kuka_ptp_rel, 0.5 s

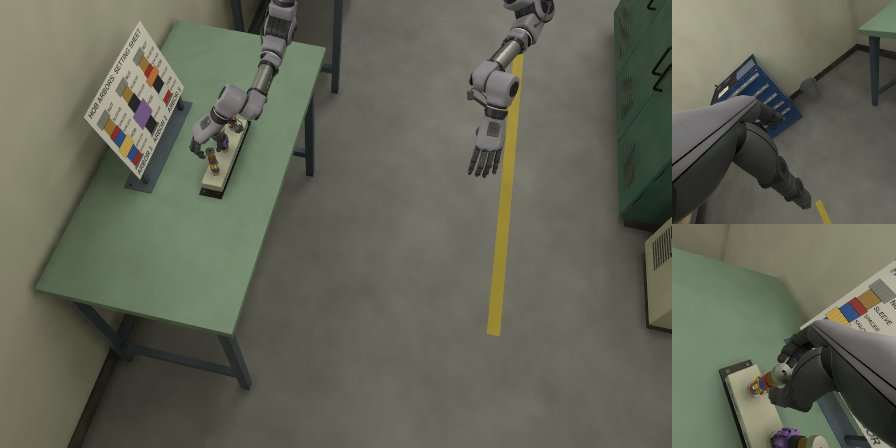R joints 8 5 78 -26 -65 59, 498 -392 163, -1 0 -100, 61 -80 0, 38, tips 15 20 124, 23 73 125, 5 73 125, -11 40 66, -27 38 59. L joints -24 56 122 30 -53 33, 408 432 305, 0 0 -100, -100 0 0, 96, tips 15 12 123, 26 -105 124, 5 -106 125, -16 -106 122, -40 -102 103. Torso joints 738. Base. Camera 1511 223 1677, -49 -9 -87, -23 97 3

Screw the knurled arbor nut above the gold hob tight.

R: PTP_REL {A1 -2.23, A2 15.57, A3 5.92, A4 56.98, A5 6.68, A6 -75.17}
R: GRIP(37.4)
L: PTP_REL {A1 -0.05, A2 0.10, A3 -0.01, A4 0.01, A5 0.07, A6 0.07}
